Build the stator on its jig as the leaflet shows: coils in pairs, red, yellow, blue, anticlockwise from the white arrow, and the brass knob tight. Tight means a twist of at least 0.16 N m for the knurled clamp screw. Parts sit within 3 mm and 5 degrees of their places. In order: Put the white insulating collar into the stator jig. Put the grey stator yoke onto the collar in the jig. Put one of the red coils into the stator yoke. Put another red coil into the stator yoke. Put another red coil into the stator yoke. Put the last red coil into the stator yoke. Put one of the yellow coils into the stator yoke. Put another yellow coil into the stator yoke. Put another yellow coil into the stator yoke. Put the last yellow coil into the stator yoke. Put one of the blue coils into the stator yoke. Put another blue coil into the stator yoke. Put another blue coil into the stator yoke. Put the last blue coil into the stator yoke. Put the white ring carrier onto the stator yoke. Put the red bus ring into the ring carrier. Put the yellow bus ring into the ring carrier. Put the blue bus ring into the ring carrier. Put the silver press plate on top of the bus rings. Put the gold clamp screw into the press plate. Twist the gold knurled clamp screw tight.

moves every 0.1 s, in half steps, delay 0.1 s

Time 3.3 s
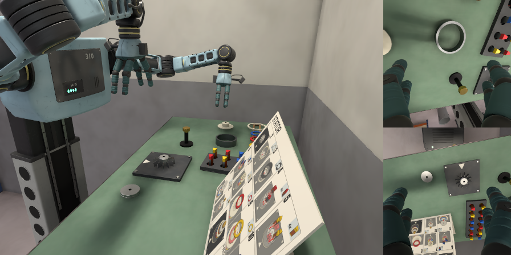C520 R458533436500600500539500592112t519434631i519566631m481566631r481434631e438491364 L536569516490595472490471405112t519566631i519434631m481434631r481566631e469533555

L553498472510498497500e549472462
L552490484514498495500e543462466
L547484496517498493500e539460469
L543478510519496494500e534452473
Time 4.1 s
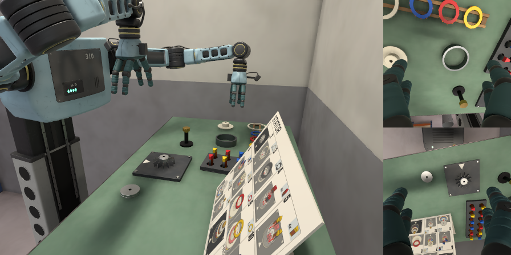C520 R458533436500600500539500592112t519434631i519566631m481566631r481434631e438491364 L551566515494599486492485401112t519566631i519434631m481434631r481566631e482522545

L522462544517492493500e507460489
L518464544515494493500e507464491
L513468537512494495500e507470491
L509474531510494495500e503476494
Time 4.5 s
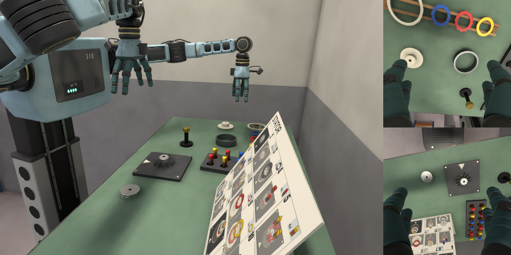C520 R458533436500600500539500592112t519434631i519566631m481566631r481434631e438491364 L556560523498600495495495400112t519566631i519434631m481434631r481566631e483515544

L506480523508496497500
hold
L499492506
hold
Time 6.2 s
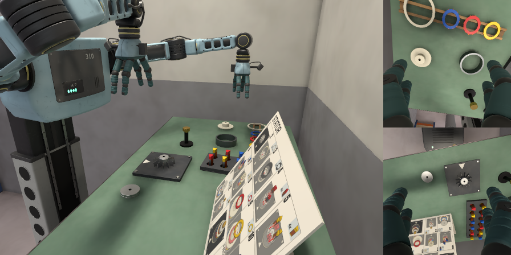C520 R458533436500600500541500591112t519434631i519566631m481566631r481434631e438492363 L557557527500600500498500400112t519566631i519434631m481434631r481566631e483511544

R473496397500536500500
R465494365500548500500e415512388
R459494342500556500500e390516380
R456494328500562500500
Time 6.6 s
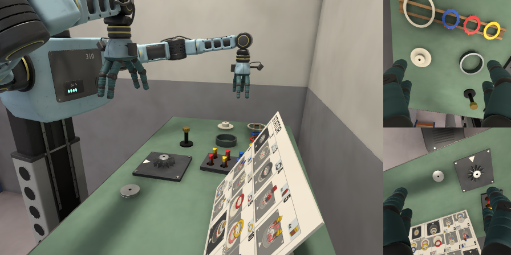C520 R454532420501600501558499582112t519434631i519566631m481566631r481434631e430493351 L557557526499600500498500400112t519566631i519434631m481434631r481566631e483511544

R453494323498566502500
R453494321498566502500
R453492321498566502500
R453492321498566502500
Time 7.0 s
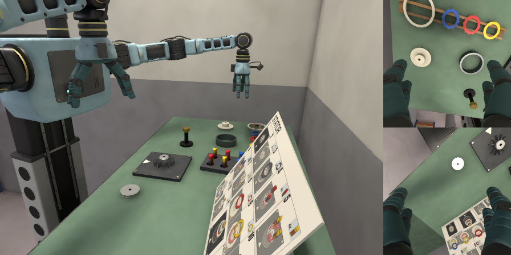C520 R448531392501600501582498557112t519434631i519566631m481566631r481434631e409498333 L557557526499600500498500400112t519566631i519434631m481434631r481566631e483512544

R453494323498566502500
R456494334498562502500
R459496350498556502500
R468496383498542502500
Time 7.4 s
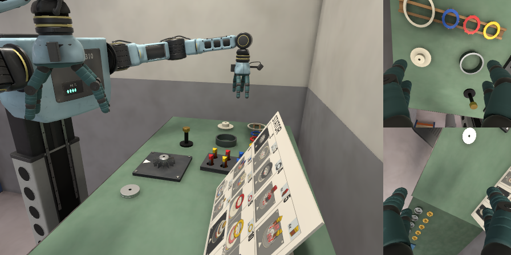C520 R441530365501600502597499526112t519434631i519566631m481566631r481434631e385505326 L557557526500600500498500400112t519566631i519434631m481434631r481566631e483512544

R477496418496530502500
R486498453496518502500
R492498477
hold
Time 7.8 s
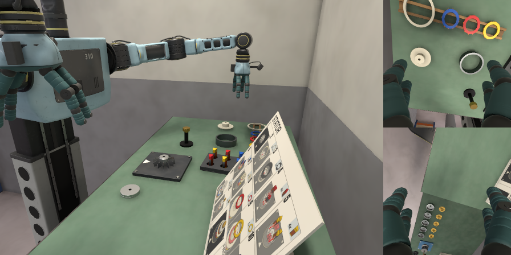C520 R438530352500600501600499509112t519434631i519566631m481566631r481434631e375509326 L557557526500600500498500400112t519566631i519434631m481434631r481566631e483512544

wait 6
R496498500
hold
hold
B500503498
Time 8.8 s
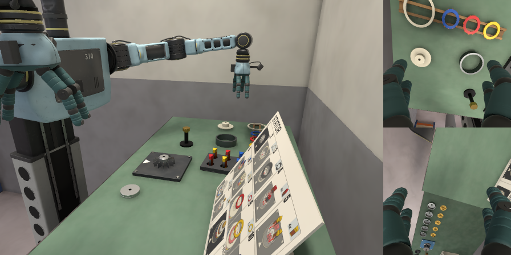C520 R438529352500600500600500508112t519434631i519566631m481566631r481434631e374509326 L557557526500600500498500400112t519566631i519434631m481434631r481566631e483512544

B499513492
B498526484
B497538476
B497547471
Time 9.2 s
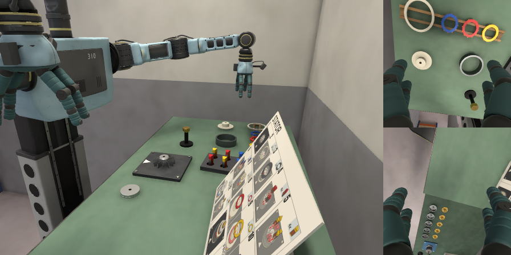C520 R436530356500600500600500505112t519434631i519566631m481566631r481434631e373509331 L561556526500600500494500400112t519566631i519434631m481434631r481566631e487512547

B497554467
R500500502 B497556466
B497554467
B498547470
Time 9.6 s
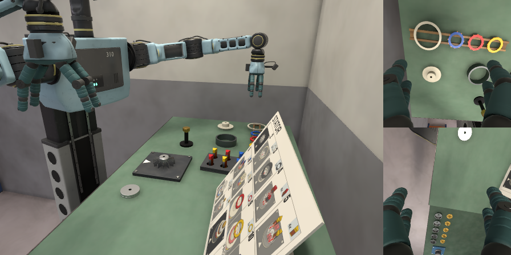C520 R435529375500600500600500495112t519434631i519566631m481566631r481434631e369509354 L576557532500600500484500401112t519566631i519434631m481434631r481566631e503512557

B498538475
B498527483
B499514492
hold
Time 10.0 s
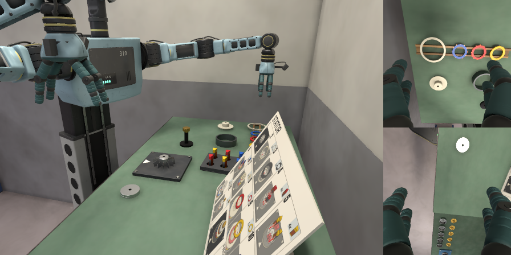C520 R435529386500600499599500489112t519434631i519566631m481566631r481434631e367509372 L586557534499600500478499402112t519566631i519434631m481434631r481566631e516511564

hold
hold
hold
hold
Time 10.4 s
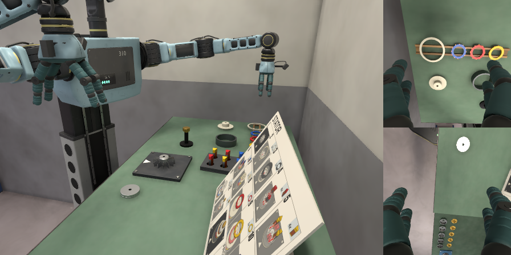C520 R435530385500600500599500489112t519434631i519566631m481566631r481434631e368509373 L586557533500600500478500402112t519566631i519434631m481434631r481566631e517511565

L499508508500494500500t500495500i500505500m500505500r500495500
L497518508500486500500
L495538514500472500500t500495500i500505500m500505500r500495500
L496562524500456500500t500495500i500505500m500505500r500495500
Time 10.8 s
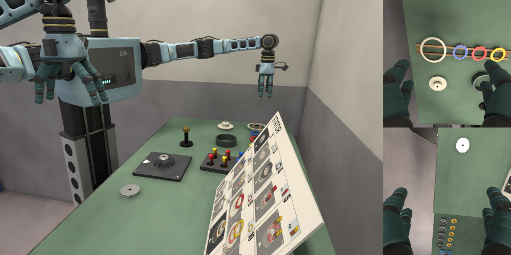C520 R435529386500600500599500489112t519434631i519566631m481566631r481434631e368509373 L586559534499600500482500402107t519562631i519438631m481438631r481562631e517512565

L495590536500436500500t500496501i500506502m500506502r500494502
L496612546500420500500t500486502i500521503m500521503r500479503
L496626552500412498500t500496500i500506501m500506501r500494501
L495630554500410498500t500489501i500517501m500517501r500483501
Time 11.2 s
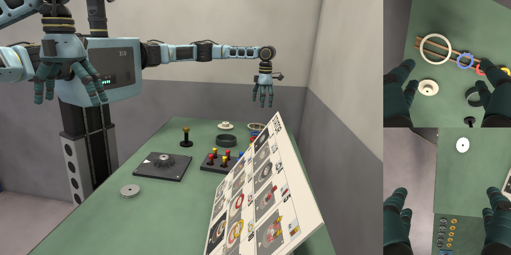C520 R435529386500600500599500489112t519434631i519566631m481566631r481434631e368509373 L586573540499600500517500401087t519552633i519449634m481449634r481551634e516516568

L494622548500418498500t500507498i500491497m500491497r500509497
L495606538500432498500
L496580526500454498500
L497556516500472498500
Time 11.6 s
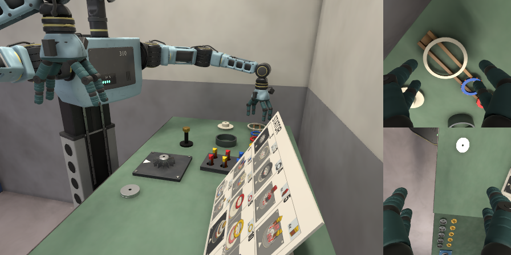C520 R435529386500600500599500489112t519434631i519566631m481566631r481434631e368509373 L586592547500600500556500417093t519556631i519447632m481447632r481553632e514521570

L497532508t500501500
L496516504500494500500
L498504502i500499500m500499500r500501500
hold
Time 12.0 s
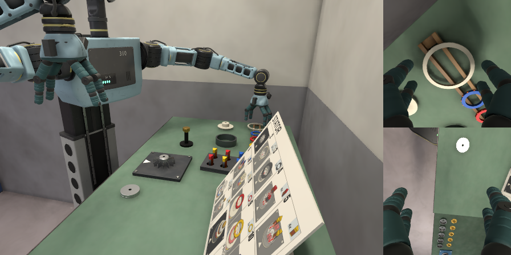C520 R435529386500600500599500489112t519434631i519566631m481566631r481434631e368509373 L586598548500600500564500423098t519558631i519443631m481443631r481557631e514523570

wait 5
L498498500
hold
hold
L498512496
L499526494500500498500e507504489
L499536494e509508485
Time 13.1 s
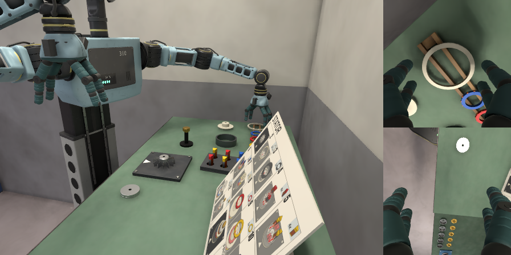C520 R435529386500600500599500489112t519434631i519566631m481566631r481434631e368509373 L586599548500600500563500423099t519558631i519442631m481442631r481558631e515524569

L498536496t500495500i500506500m500506500r500494500e509506485
L498526498e505508488
L498516498t500495500
Lt500495500i500506500m500506500r500494500
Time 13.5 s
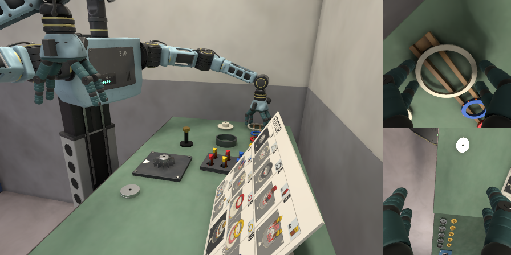C520 R435529386500600500599500489112t519434631i519566631m481566631r481434631e368509373 L586604547500600500563500423091t519554631i519447631m481447631r481553631e516525567

R496500500 Lt500495500i500505500m500505500r500495500
Lt500497501i500505501m500505501r500494501
Lt500494501i500510501m500510501r500489501
Lt500491501i500516501m500516501r500485501
hold
Li500515501
Lm500514501r500485501
L496492500
L494480497500502500500
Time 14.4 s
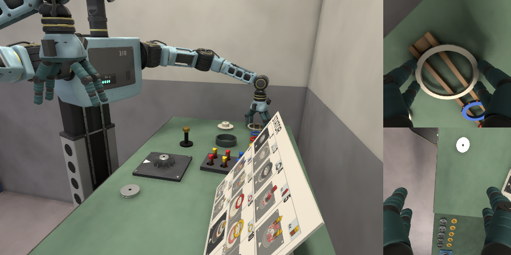C520 R435530385500600500599500489112t519434631i519566631m481566631r481434631e368509373 L586605547500600500564500423084t519550631i519450631m481450631r481550631e516525567

L479466484500510500500
L455456462500522500500
L425458435500536500500
L399466411500548500500
